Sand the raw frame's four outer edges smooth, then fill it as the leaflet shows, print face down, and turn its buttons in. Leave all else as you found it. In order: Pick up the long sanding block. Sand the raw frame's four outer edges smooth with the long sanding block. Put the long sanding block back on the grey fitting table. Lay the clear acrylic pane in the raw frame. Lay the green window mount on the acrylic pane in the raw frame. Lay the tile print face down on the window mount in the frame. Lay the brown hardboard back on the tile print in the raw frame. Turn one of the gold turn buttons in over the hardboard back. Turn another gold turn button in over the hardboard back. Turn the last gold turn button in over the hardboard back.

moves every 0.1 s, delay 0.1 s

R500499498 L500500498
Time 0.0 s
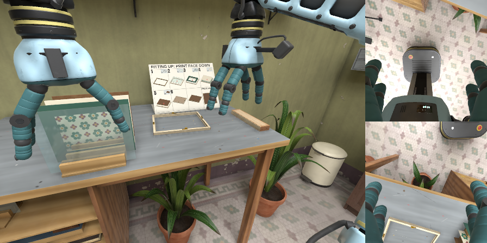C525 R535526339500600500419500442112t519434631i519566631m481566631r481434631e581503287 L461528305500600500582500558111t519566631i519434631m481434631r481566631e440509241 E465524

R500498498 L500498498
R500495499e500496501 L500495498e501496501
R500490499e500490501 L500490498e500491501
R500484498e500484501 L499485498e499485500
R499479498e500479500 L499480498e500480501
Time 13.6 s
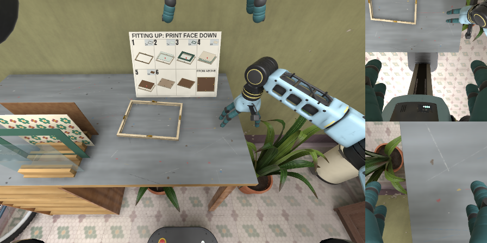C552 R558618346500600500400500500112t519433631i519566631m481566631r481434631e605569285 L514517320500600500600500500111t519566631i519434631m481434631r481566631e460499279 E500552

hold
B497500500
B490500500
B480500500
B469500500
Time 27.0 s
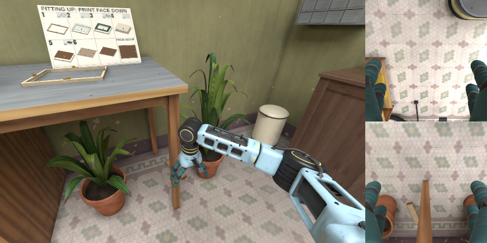C532 R510625354500600500408500461112t519433631i519566631m481566631r481434631e576576316 L404614262500600500540500408111t519566631i519434631m481434631r481566631e381555189 E477532

R500528500e499526500 L500528500e500525500
R500530500e500527499 L500530500e500525500
R501528499e500526500 L500528499e500525500
R501527499e500526500 L501527499e500525500
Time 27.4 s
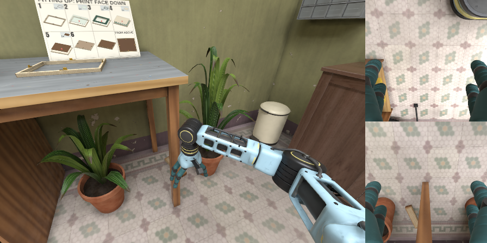C532 R509627354500600500408500461112t519433631i519566631m481566631r481434631e576576316 L404615262500600500540500408111t519566631i519434631m481434631r481566631e381555189 E477532

R501526499e500526500 L501526499e500525500
R500526500e499526500 L501525500e500525500
R500524500e499526500 L500524500e500525500
R500524500e499526500 L500524500e500525500
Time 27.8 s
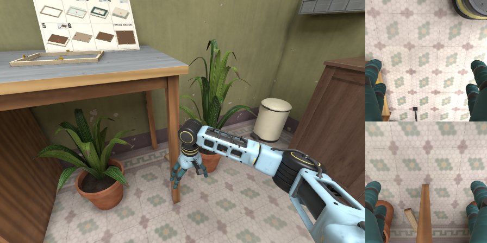C532 R509627354500600500408500461112t519433631i519566631m481566631r481434631e576576316 L404615262500600500539500408111t519566631i519434631m481434631r481566631e381555189 E477532

R501524499e500525500 L500524500e500525500
R501526499e500525500 L500525500e500525500
R501525500e500525500 L501525500e500525500
R500524500e499525500 L501524499e500525500
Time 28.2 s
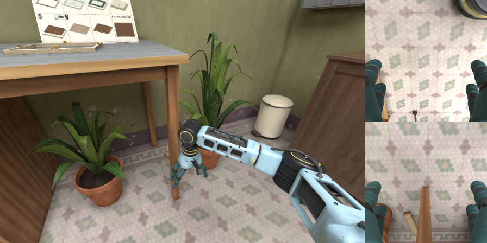C532 R510627354500600500408500461112t519433631i519566631m481566631r481434631e576576316 L403615262500600500540500408111t519566631i519434631m481434631r481566631e381555189 E477532

R500523500e499525500 L501523499e500525500
R500523500e499525500 L500523499e500525500
R500524499e500525500 L500524500e500525500
R500526499e500526500 L500525500e500525500
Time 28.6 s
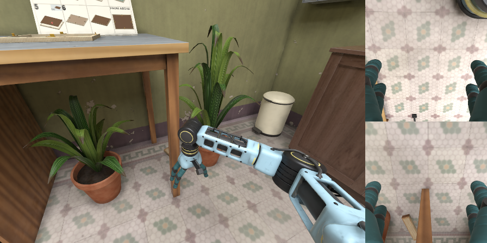C532 R509627354500600500408500461112t519433631i519566631m481566631r481434631e576576316 L404615262500600500539500408111t519566631i519434631m481434631r481566631e381555189 E477532

R500525500e500526500 L500525500e500525500
R501524500e500526500 L500524500e500525500
R501525500e500526500 L501525500e500525500
R501525499e500525500 L501525500e500525500
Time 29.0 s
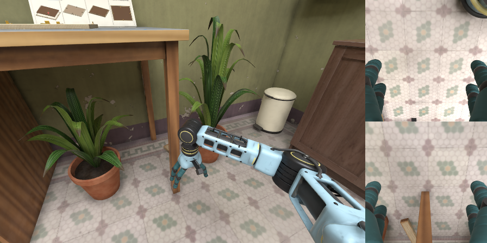C532 R510627354500600500408500461112t519433631i519566631m481566631r481434631e576576316 L403615262500600500540500408111t519566631i519434631m481434631r481566631e381555189 E477532

R500525500e500525500 L501526499e500525500
R500525500e499525500 L500525499e500525500
R500524500e499525500 L500524499e500525500
R500524499e500525500 L500523500e500525500
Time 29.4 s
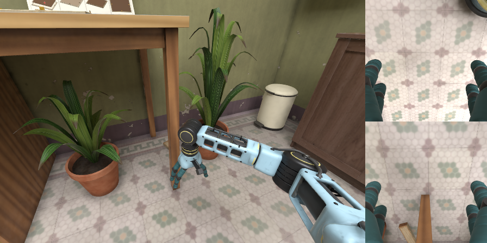C532 R510627354500600500408500461112t519433631i519566631m481566631r481434631e576576316 L404615262500600500539500408111t519566631i519434631m481434631r481566631e381555189 E477532

R500525499e500526500 L500525500e500525500
R500524500e500525500 L500525500e500525500
R500524500e500525500 L500524500e500525500
R500525500e500525500 L501524500e500525500
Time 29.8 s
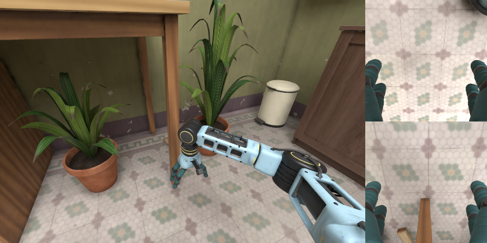C532 R509627354500600500408500461112t519433631i519566631m481566631r481434631e576576316 L403615262500600500540500408111t519566631i519434631m481434631r481566631e381555189 E477532

R501525500e500526500 L501525500e500525500
R501525500e500526500 L501525500e500526500
R500524500e500526500 L500524500e500526500
R500521500e500525501 L500521500e500526499
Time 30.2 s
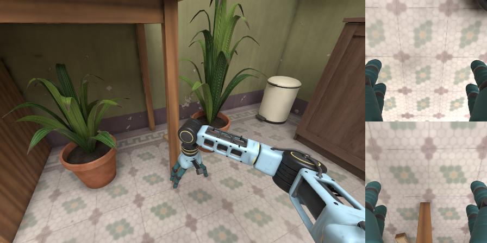C532 R510627354500600500408500461112t519433631i519566631m481566631r481434631e576576316 L404615262500600500539500408111t519566631i519434631m481434631r481566631e381555190 E477532

R500517500e500522501 L500517499e500523499
R500512500e500516500 L500513499e500517499
R500508499e500510500 L500508500e500509500
L500504500
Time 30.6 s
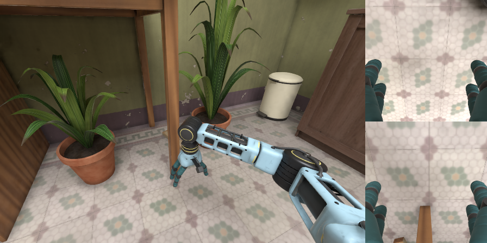C532 R509625354500600500408500461112t519433631i519566631m481566631r481434631e576576317 L404613262500600500539500408111t519566631i519434631m481434631r481566631e381555189 E477532

hold
hold
R508506503t499504500i500496500m500496500r500503500
R518513507t499513500i500488500m500488500r500512500
R531522512500501500500i500488500m500488500
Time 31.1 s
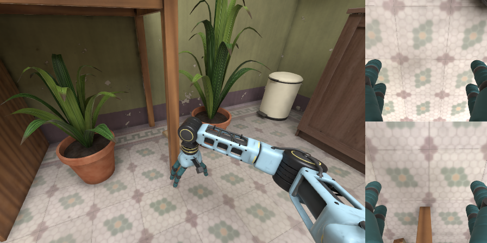C532 R510625354500600500408500461112t519435631i519565631m481565631r481435631e576577316 L404613262500600500539500408111t519566631i519434631m481434631r481566631e381555190 E477532

R540529516t500511500i500489500m500489500r500511500
R546533518500502500500t500511500i500489500m500489500r500510500
R548535519t500503500i500496500m500496500r500503500
R549535519t500510500i500484500m500484500r500516500
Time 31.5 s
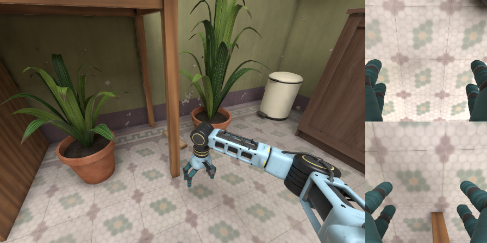C532 R522635359500600500408500462084t518450631i519551631m481551631r481449632e583578313 L403613262500600500539500408111t519566631i519434631m481434631r481566631e381555189 E477532

R549535519501502500500t500503500i500496500m500496500r500504500
R549534519r500502499
R548534519501502500500
R548534519
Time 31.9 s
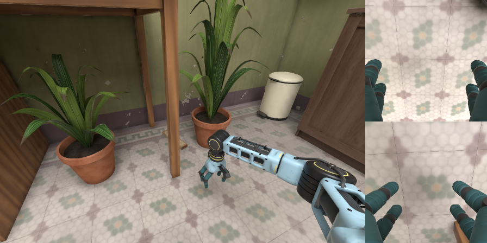C532 R539647366500600500407500464071t518456631i519543632m481543632r481456632e589580309 L403613262500600500539500408111t519566631i519434631m481434631r481566631e381555189 E477532

R547534518
R540529515501501500500
R531522512
R518512507501501499500
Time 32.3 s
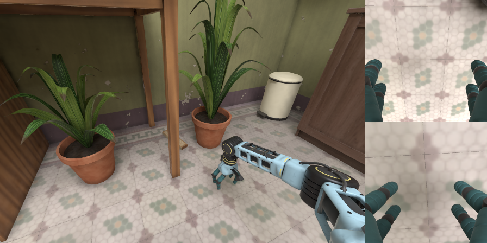C532 R555659372499600500406499465073t518456631i519544631m481544632r481455631e590582308 L403613262500600500539500408111t519566631i519434631m481434631r481566631e381555189 E477532

hold
hold
R500500500500500500500
hold
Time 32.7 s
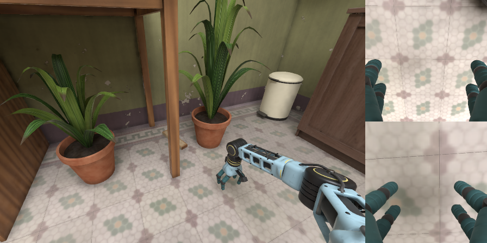C532 R560662374500600500406500466073t518456631i519544631m481544631r481455631e589583308 L403613262500600500539500408111t519566631i519434631m481434631r481566631e381555189 E477532

hold
B500499501
B499494509
B497484525
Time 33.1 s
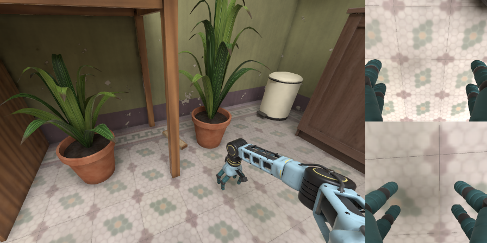C532 R560662374500600500406500465073t518456631i519544631m481544631r481455631e589583308 L403613262500600500539500408111t519566631i519434631m481434631r481566631e381555190 E477532

B496473542
B495464554
B495459562
B495457565
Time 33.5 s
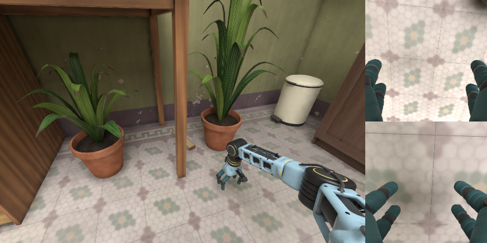C532 R560662374500600500406500466073t518456631i519544631m481544631r481455631e589583308 L404613262500600500539500408111t519566631i519434631m481434631r481566631e381555190 E477532

B495459562
B496465554
B497473541
B498484524
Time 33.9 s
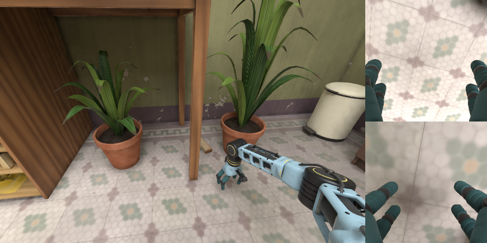C532 R559662374500600500406500465073t518456631i519544631m481544631r481455631e589583308 L403613262500600500540500408111t519566631i519434631m481434631r481566631e381555190 E477532

hold
hold
hold
hold
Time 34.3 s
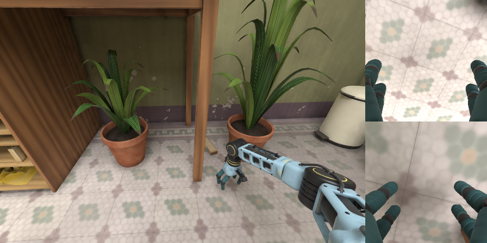C532 R560662374500600500406500465073t518456631i519544631m481544631r481455631e589583308 L403613262500600500540500408111t519566631i519434631m481434631r481566631e381555189 E477532

hold
B504499500
B512497500
B522495500
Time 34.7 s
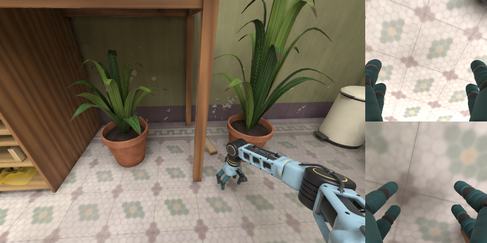C532 R560662375500600500406500466073t518456631i519544631m481544631r481455631e589583308 L403613262500600500539500408111t519566631i519434631m481434631r481566631e381556190 E477532

B531492501
B540490501
B548488500
B555487500
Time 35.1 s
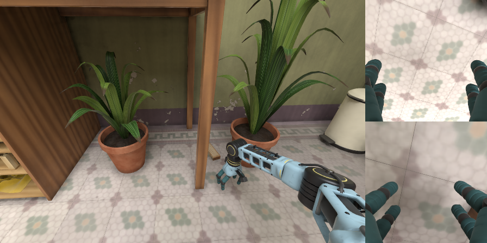C532 R560662375500600500406500465073t518456631i519544631m481544631r481455631e589583308 L403613262500600500539500408111t519566631i519434631m481434631r481566631e381555190 E477532

B559485501
B563484501
B565484501
B565484501
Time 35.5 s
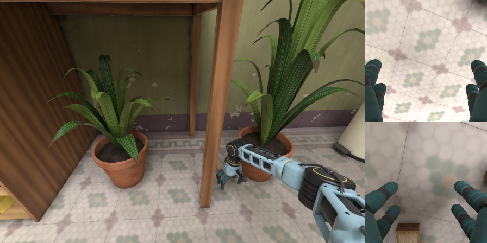C532 R560662375500600500406500465073t518456631i519544631m481544631r481455631e589583308 L403613262500600500539500408111t519566631i519434631m481434631r481566631e381555190 E477532

B564484501
B562485500
B557486500
B551487501
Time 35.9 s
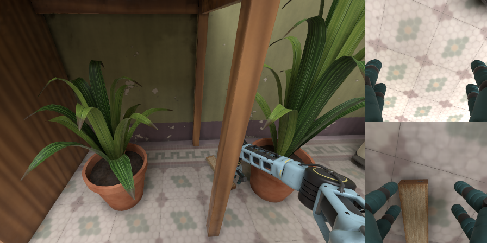C532 R560662374500600500406500466073t518456631i519544631m481544631r481455631e589583308 L403613262500600499539500408111t519566631i519434631m481434631r481566631e381555189 E477532

B545489501
B537491500
B528493500
B518496500
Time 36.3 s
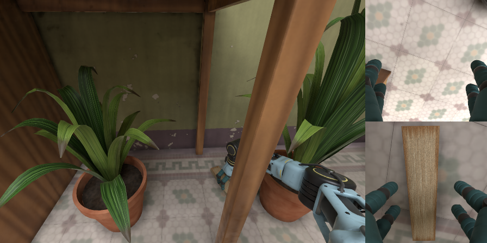C532 R560662374500600500406500466073t518456631i519544631m481544631r481455631e589583308 L404613262500600499539499408111t519566631i519434631m481434631r481566631e381555189 E477532

B508498500
hold
hold
hold
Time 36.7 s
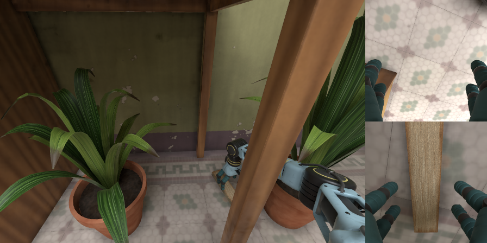C532 R560662374500600500406500466073t518456631i519544631m481544631r481455631e589583308 L403613262500600500539500408111t519566631i519434631m481434631r481566631e381555189 E477532

hold
hold
R500505500
R501511499
R501519499
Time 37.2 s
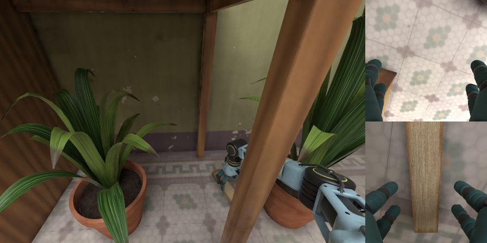C532 R560663374500600500406500465073t518456631i519544631m481544631r481455631e589583308 L403613262500600500540500408111t519566631i519434631m481434631r481566631e381555190 E477532

R501523499
R501523499
R501519499
R500514500
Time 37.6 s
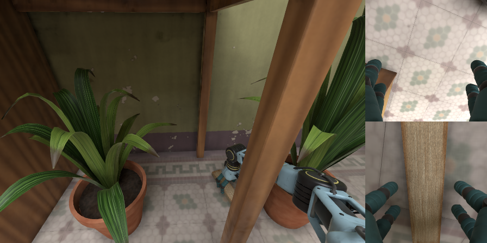C532 R560670374500600500406500465073t518456631i519544631m481544631r481455631e586586308 L403613262500600500539500408111t519566631i519434631m481434631r481566631e381555189 E477532

R500509500
R500505500
hold
hold
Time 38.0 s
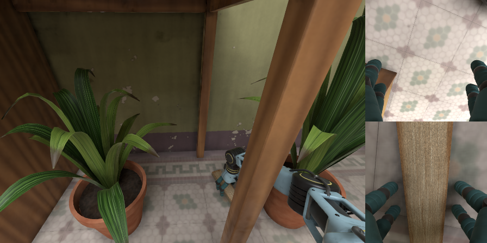C532 R560674374500600500406500465073t518456631i519544631m481544631r481455631e583588308 L403613262500600500539500408111t519566631i519434631m481434631r481566631e381555189 E477532

Rt500505500i500495500m500495500r500507501
Rt500511500i500489500m500489500r500513501
Rt500511500i500489500m500489500r500512500
Rt500512500i500489500m500489500r500511500
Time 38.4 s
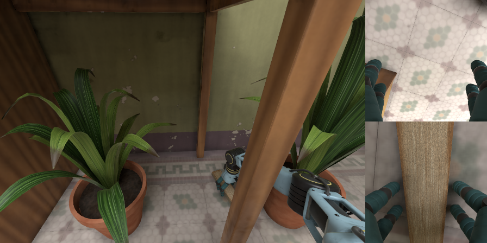C532 R560674374500600500406500465063t518461632i519540632m481540632r481460632e583588308 L403613262500600500540500408111t519566631i519434631m481434631r481566631e381555190 E477532

Rt500501499i500498499m500498499r500502499
Rt500509498i500486497m500486497r500514497
Rt500518495i500472492m500472492r500527492
Rt500524493i500464487m500464487r500536487
R500498500
R500494500
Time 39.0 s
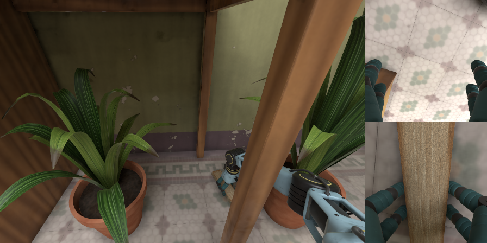C532 R560674374500600500406500465048t518469630i519533631m481533631r481469631e583588308 L403613262500600500539500408111t519566631i519434631m481434631r481566631e381555189 E477532

R500488500r500534488
R500480500
R500475500
R500475500
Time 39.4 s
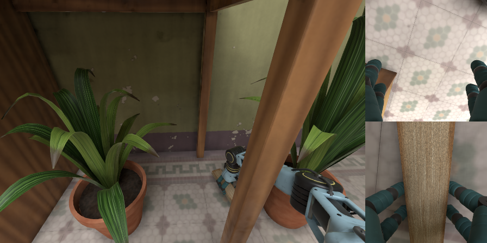C532 R560671374500600500406500466047t518469630i519532631m481532631r481469631e585587308 L403613262500600500539500408111t519566631i519434631m481434631r481566631e381555189 E477532

R500479500
hold
R500493500
hold
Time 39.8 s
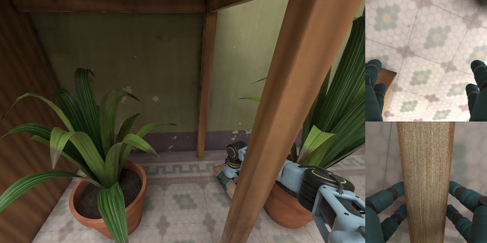C532 R560665374500600500406500465047t518469630i519532631m481532631r481469631e589584307 L403613262500600500540500408111t519566631i519434631m481434631r481566631e381555189 E477532

hold
R500499500
hold
B496501500
B489503500
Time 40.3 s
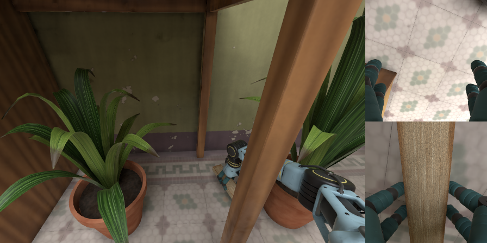C532 R560664374500600500406500465047t518469630i519532631m481532631r481469631e589584307 L403613262500600500539500408111t519566631i519434631m481434631r481566631e381555189 E477532

B481505500
B473507500
B466509500
B459510500
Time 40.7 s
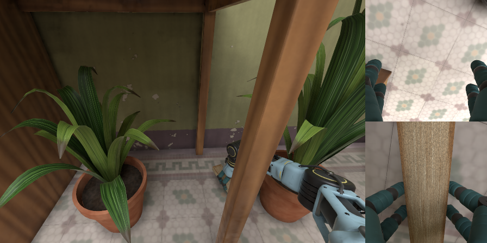C532 R560664374500600500406500465047t518469630i519532631m481532631r481469631e589584307 L403613262500600499539500408111t519566631i519434631m481434631r481566631e381555189 E477532

B453512500
B448514500
B443515500
B439515500
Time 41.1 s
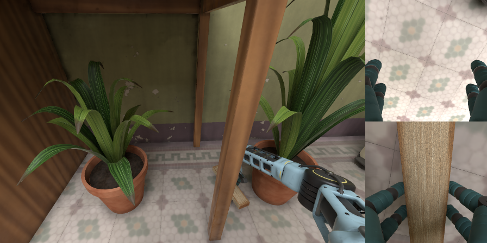C532 R560664374500600500406500465047t518469630i519532631m481532631r481469631e589584307 L403613262500600500540500408111t519566631i519434631m481434631r481566631e381555189 E477532

B436516500
B433517500
B432518500
B432518500
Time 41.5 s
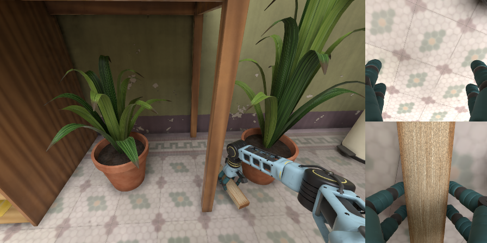C532 R560664374500600500406500465047t518469630i519532631m481532631r481469631e589584307 L403613262500600499539500408111t519566631i519434631m481434631r481566631e381555189 E477532

B433518500
B434517500
B436516500
B439515500
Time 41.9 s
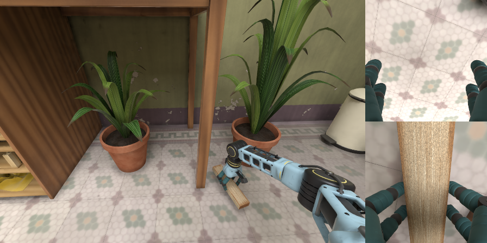C532 R560664374500600500406500465047t518469630i519532631m481532631r481469631e589584308 L403613262500600500539500408111t519566631i519434631m481434631r481566631e381555189 E477532

B444515500
B449514500
B455512500
B461510500
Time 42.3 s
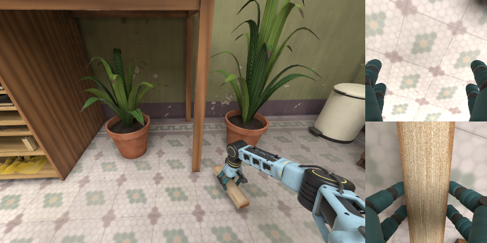C532 R560664374500600500406500465047t518469630i519532631m481532631r481469631e589584308 L403613262500600500540500408111t519566631i519434631m481434631r481566631e381555190 E477532

B467508500
B474506500
B483504500
B491503500
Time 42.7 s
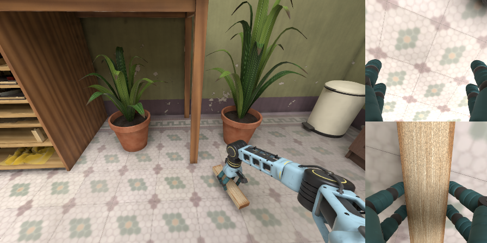C532 R560664374500600500406500465047t518469630i519532631m481532631r481469631e589584308 L403613262500600500539500408111t519566631i519434631m481434631r481566631e381555190 E477532

hold
hold
hold
hold
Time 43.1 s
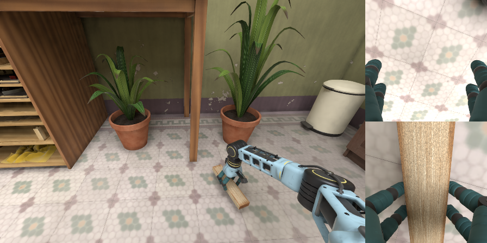C532 R560664374500600500406500465047t518469630i519532631m481532631r481469631e589584308 L403613262500600499539500408111t519566631i519434631m481434631r481566631e381555190 E477532

hold
R500497500 L500498500
R500495500e500496500 L500495500e500496501
R500491500e499492500 L500491500e500491501
R500487500e499487500 L500488499e500487500
